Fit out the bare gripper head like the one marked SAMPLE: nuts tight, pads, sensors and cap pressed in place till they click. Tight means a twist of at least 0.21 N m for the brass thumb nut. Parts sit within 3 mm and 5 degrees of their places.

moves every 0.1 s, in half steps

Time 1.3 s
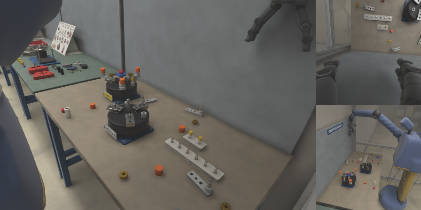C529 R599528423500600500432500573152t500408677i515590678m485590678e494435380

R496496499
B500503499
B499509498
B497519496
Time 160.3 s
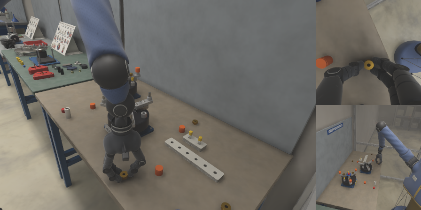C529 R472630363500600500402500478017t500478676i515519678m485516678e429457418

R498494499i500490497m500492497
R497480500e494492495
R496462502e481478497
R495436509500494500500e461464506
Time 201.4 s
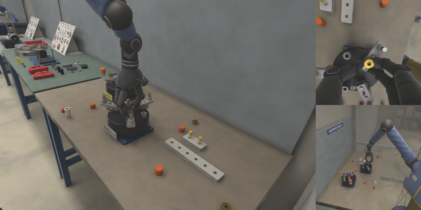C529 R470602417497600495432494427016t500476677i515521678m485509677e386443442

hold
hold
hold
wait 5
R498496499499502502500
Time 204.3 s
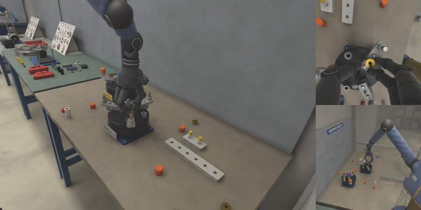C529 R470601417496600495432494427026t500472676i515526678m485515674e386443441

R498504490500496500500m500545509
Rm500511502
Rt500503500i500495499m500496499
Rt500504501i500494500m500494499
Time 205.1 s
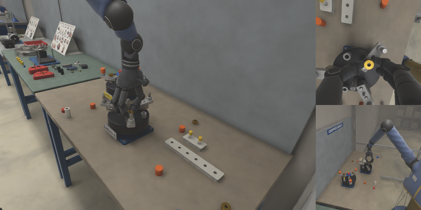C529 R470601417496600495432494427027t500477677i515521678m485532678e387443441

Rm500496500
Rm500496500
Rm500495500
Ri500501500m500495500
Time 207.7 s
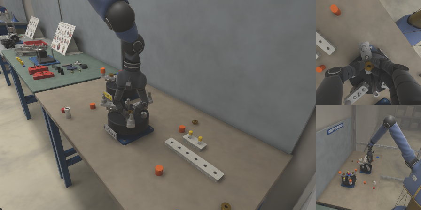C529 R471602415494600500400494507015t500479676i515514676m485519678e393436428

R496494502t500507498i500498499m500493498
R496492502500498500500t500499500i500501500m500501500
R496494505500474500500t500498500i500502500m500502500
R496494505500448500500t500497500i500503500m500503500e501518524
R496496505500426500500t500498500i500503500m500504500
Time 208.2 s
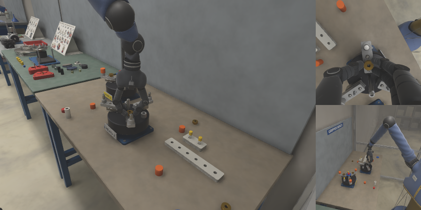C529 R471601416494600499401494489021t500476677i515517676m485521678e392438430

R496498505500414500500m500503500e492528543
R496498502500410500500t500499499i500501499
R496500502500416500500t500500499i500500499
R497500500500448500500
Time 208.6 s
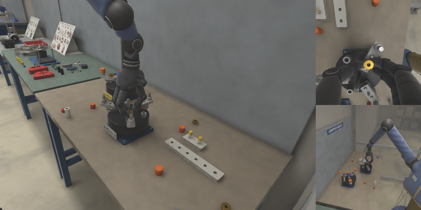C529 R470601417496600495427494432025t500475676i515521676m485523678e387443440

R497498497500480500500t500501500
Ri500498499
hold
R497496500t500502501i500501502m500495500
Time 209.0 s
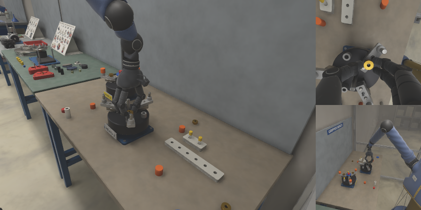C529 R470601416496600495433494426024t500475676i515520675m485523678e387444442

Rt500503501i500501503m500494500
Rt500504501i500505503
Rt500501500i500504501m500494500
Rt500499500m500494500
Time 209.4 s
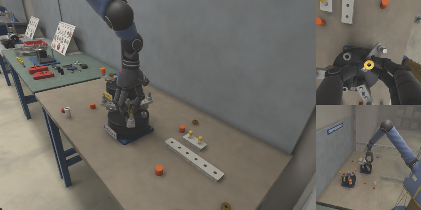C529 R471601417496600495433494426021t500477677i515523678m485518678e387444442

Rt500502499i500498499m500499499
Rt500513495i500490497m500493496
Rt500522492i500484495m500487494
R498498499500506500500t500516494i500490497m500490496e514498493
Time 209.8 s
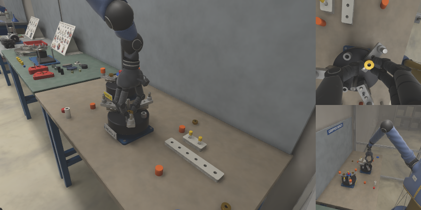C529 R471601417496600495433494426018t500478676i515520677m485516678e387444442

R497496497500534500500t500517494i500490497m500489496e521490478
R497496495500564500500t500519492i500488496m500487495
R498496493500578500500t500521491i500486495m500486494
R497496495500582500500t500524489i500486495m500483493e529482454
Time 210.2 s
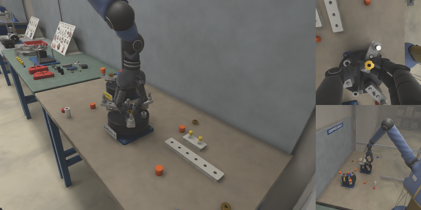C529 R471602416495600497410494457015t500479676i515518677m485517678e390440436

R495496496500584500500t500526488i500486495m500479492
R494496498502580501500t500527487i500486494m500477490
R494496500500550500500i500487495m500476490
Ri500489495m500475489
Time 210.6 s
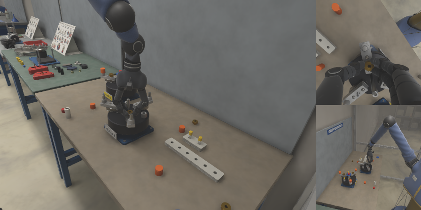C529 R471602415494600500400494506014t500480676i515514676m485519678e393436428

R495496503500504500500
hold
Rt500521491i500493497m500480492
R495494503t500507498i500498499m500493498
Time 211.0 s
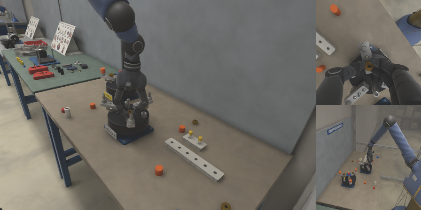C529 R471602415494600500400494508014t500480676i515514676m485519679e393436428

R496492505500496500500t500499500i500501500m500501500
R494494508500474500500t500498500i500502500m500502500
R494496510500448500500t500497500i500503500m500503500e498518527
R494496510500426500500t500497499i500504500m500504500e495522537
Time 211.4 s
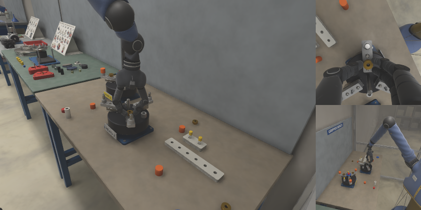C529 R470601416494600498402494482023t500475677i515518676m485521679e391438431

R495496506500414500500m500504500e491526545
R496498502500410500500i500501499e490530549
R494500500500416500500t500501500
R496500499500446500500
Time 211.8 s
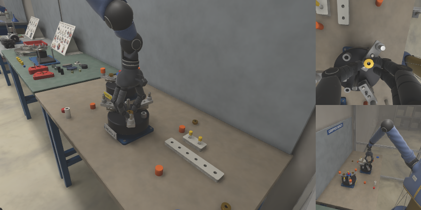C529 R470601417496600495430493429027t500474676i515522676m485524679e387443440

hold
Ri500497499
R498496499
R497496500501500498500t500504500i500504501m500494499
